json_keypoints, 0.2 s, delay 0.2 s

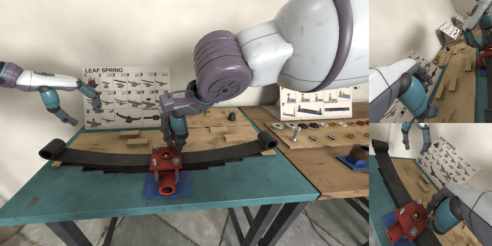R 599 -4 124, -1 0 -100, 87 49 0, 6, tips 20 44 152, 33 72 154, 9 69 154. L 718 298 169, 17 -20 -97, -63 73 -26, 57, tips 21 -19 153, 30 -97 155, 6 -96 155. Base. Head -4 31. Camera 271 -7 389, 85 -6 -52, -7 -100 0
{"right": {"points": [599.4, -4.4, 244.0, 587.5, -10.6, 124.1, 610.1, 2.2, 124.0], "thumb": [20.5, 43.9, 152.3], "index": [33.5, 72.0, 153.9], "middle": [8.6, 68.6, 153.8]}, "left": {"points": [697.6, 321.5, 285.3, 693.7, 326.0, 159.4, 742.2, 269.7, 179.5], "thumb": [21.3, -19.0, 152.9], "index": [29.9, -96.7, 154.8], "middle": [5.8, -96.1, 154.7]}, "base": [0.0, 0.0, 0.000], "head": [-0.070, 0.542]}

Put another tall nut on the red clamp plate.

{"right": {"points": [599.9, -2.7, 243.2, 589.7, -0.5, 123.3, 609.3, -4.5, 123.2], "thumb": [22.2, 58.6, 147.8], "index": [32.1, 64.7, 151.3], "middle": [8.4, 63.5, 150.8]}, "left": {"points": [698.0, 321.8, 285.3, 694.3, 326.1, 159.4, 742.6, 270.0, 179.5], "thumb": [21.3, -19.3, 152.8], "index": [29.8, -96.6, 154.8], "middle": [5.8, -96.0, 154.7]}, "base": [0.0, -0.1, 0.000]}
